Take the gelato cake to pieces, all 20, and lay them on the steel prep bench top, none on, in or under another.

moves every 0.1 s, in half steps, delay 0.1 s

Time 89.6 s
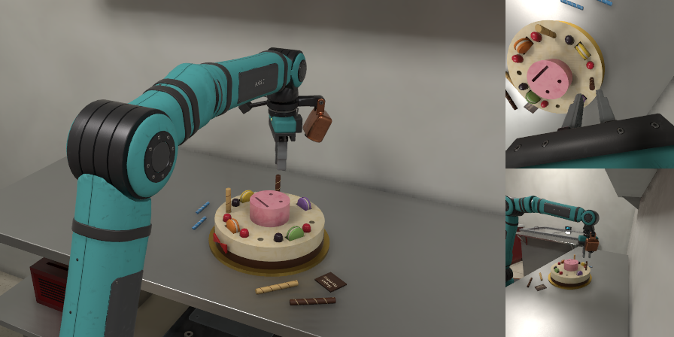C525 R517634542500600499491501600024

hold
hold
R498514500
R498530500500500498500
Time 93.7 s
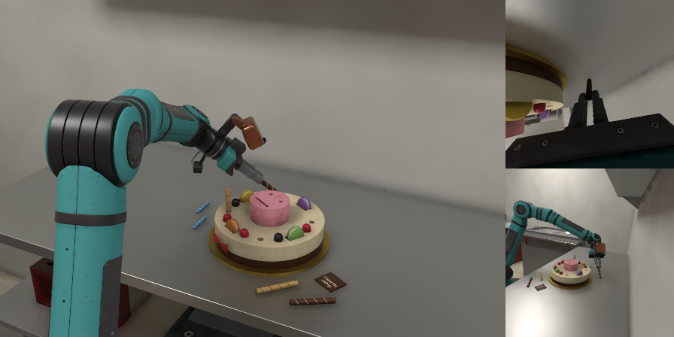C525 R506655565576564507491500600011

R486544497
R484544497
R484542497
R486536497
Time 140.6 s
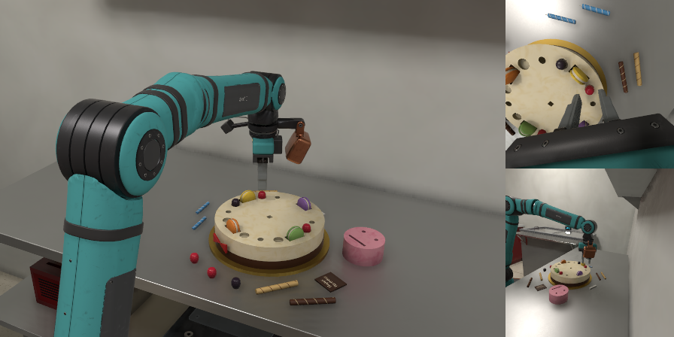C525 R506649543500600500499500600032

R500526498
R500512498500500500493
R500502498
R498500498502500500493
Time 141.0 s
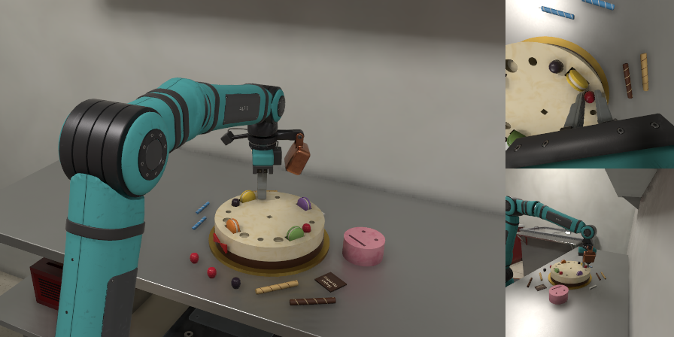C525 R506654543500600500499501600019

hold
R500498498500500500493
R500498498
hold
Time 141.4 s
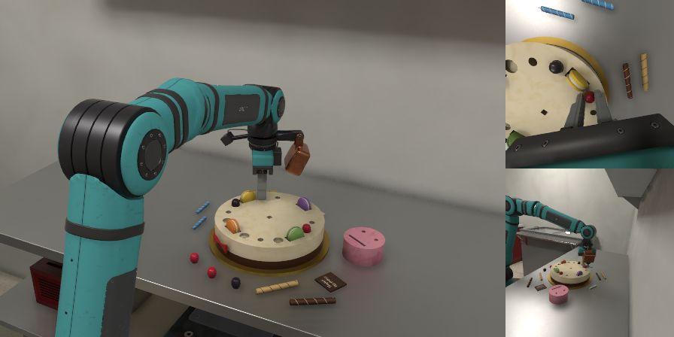C525 R506654543500600500499500600019

hold
hold
R500486498
R500472498
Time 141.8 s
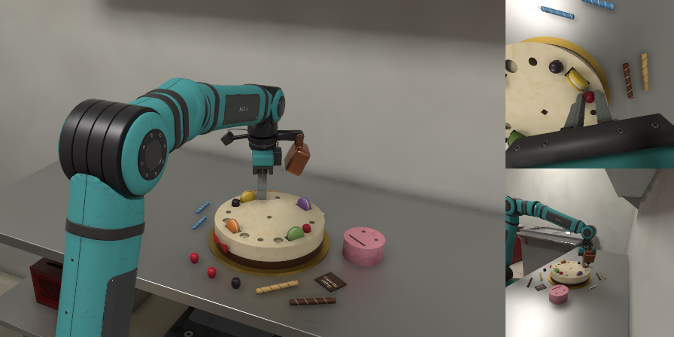C525 R506654542500600500499500600019

R498460498502502500500
R498460498
R498472498
hold
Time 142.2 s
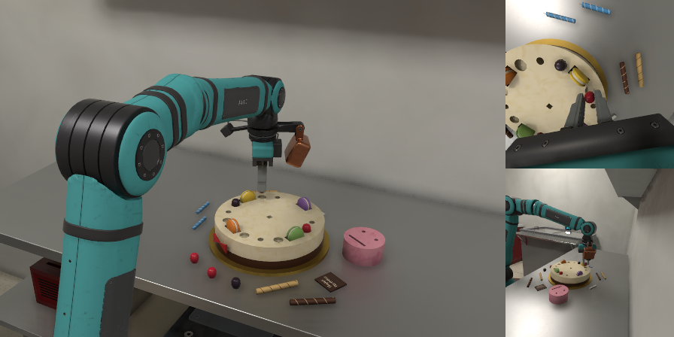C525 R506648542500600500500500600019

hold
hold
R520494514
R544490532
R570494554
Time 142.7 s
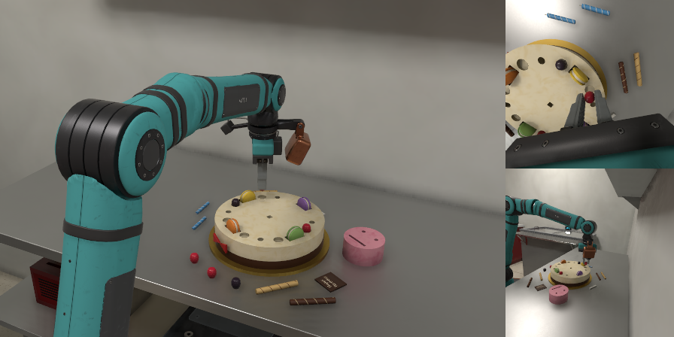C525 R508647544500600501500499600019

R584504565
R587524569500500500500
R582544563
R564568550
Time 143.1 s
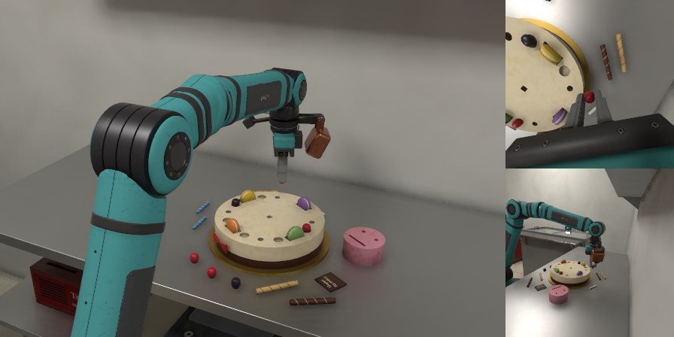C525 R522649555500600500499500600019

R544580534500500500500
R524574516
R510558506
R500540500
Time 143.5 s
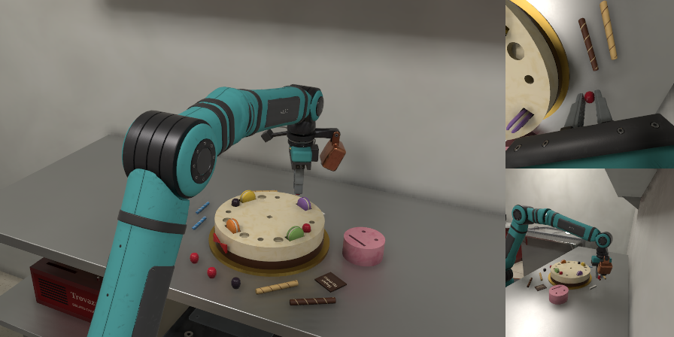C525 R530661561499600499499501600019

R498530500
hold
R500508500500500500514
R500498498500500500513
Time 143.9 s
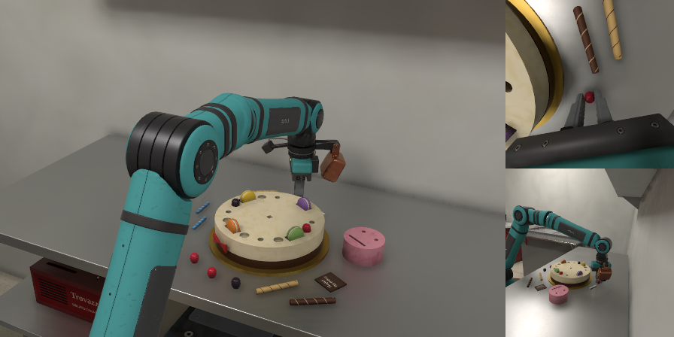C525 R530668562499600500499500600019

hold
R498498498
hold
hold
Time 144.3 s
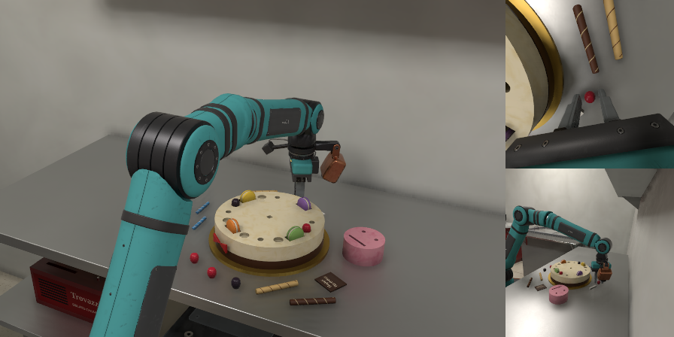C525 R530668562499600500499500600032

hold
R496468498502498500500
R492438494502496500500
R478408484502488498500
R463398471500478498500
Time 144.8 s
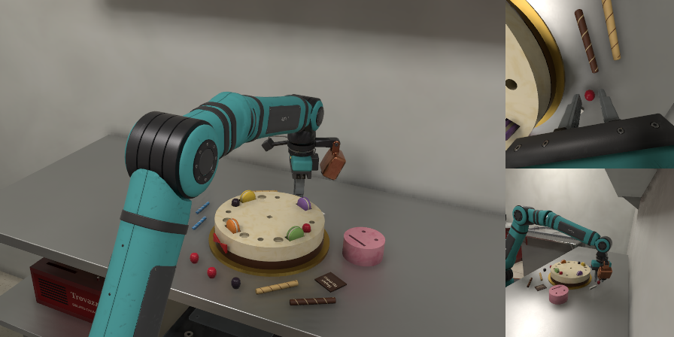C525 R530664562499600500498500600032

R443398460500470500500
R432410449500468500500
R419426439500466500500
R410442433500466500500
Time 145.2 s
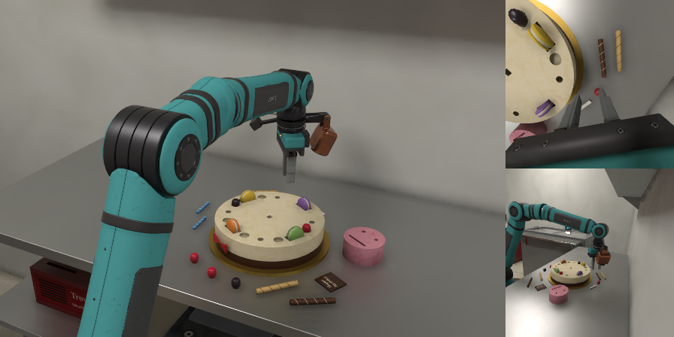C525 R520645554500600501480499598032

R403460430500466500500
R402476428500466500500
R401494427500468500500
R407512431500472500500
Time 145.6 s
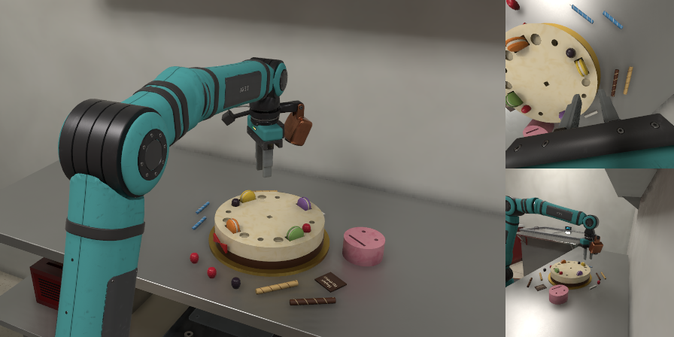C525 R505639543500600501462499593032

R430528447499480502500
R455536465
R479528484499496502500
hold
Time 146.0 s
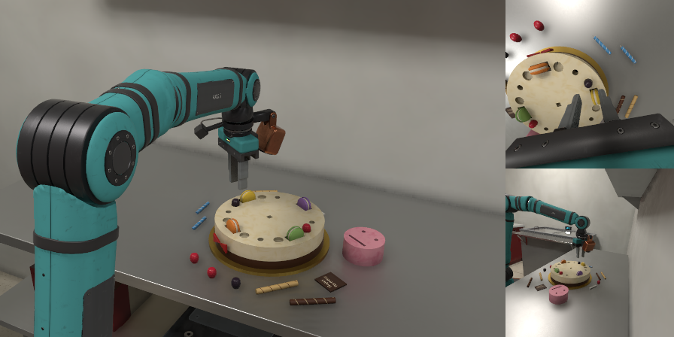C525 R491643533500600501450500586032

hold
hold
R499516497
R499534497
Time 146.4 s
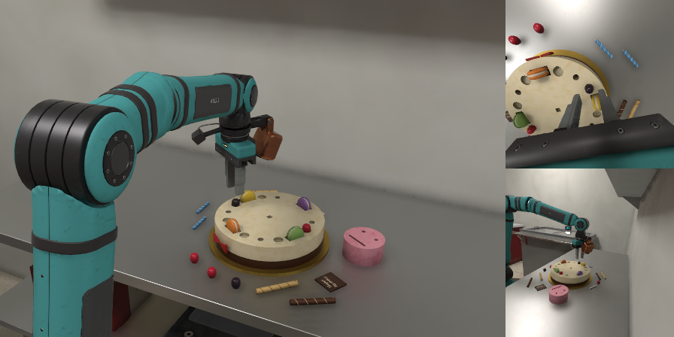C525 R490646533500600500449500586032

R499546497
R499544497500500500493
R499530497
R499514497500500500493
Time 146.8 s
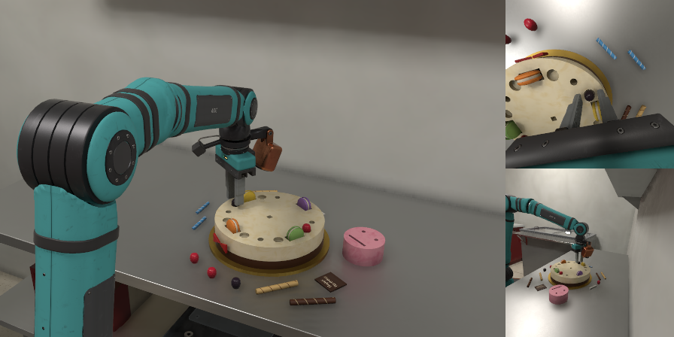C525 R490653532500600500449500586025

R501502498500500500493
R501498498500500500493
hold
R499498497500500500493
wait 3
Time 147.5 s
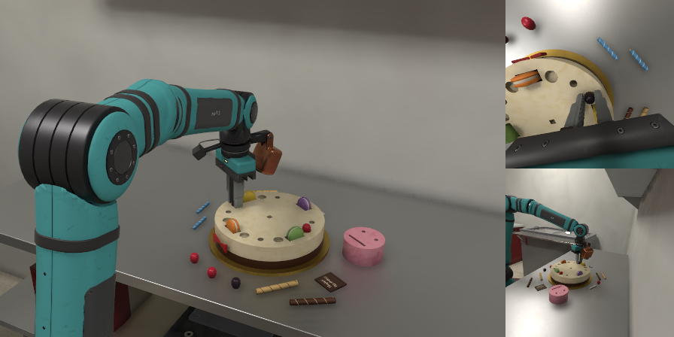C525 R490654532500600500449500586019

R500486500
R500472500
R500460500
R498458499
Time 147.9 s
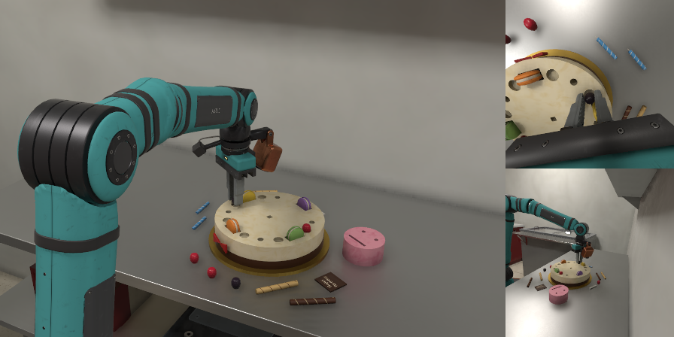C525 R490651533500600500449500586019

R498472499
hold
hold
hold
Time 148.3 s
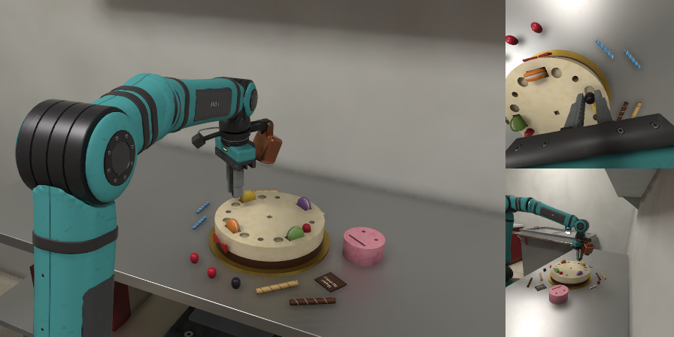C525 R490647533500600500449500586019

R499486513
R497478533
R494488564
R492510588501502498500
R490538599
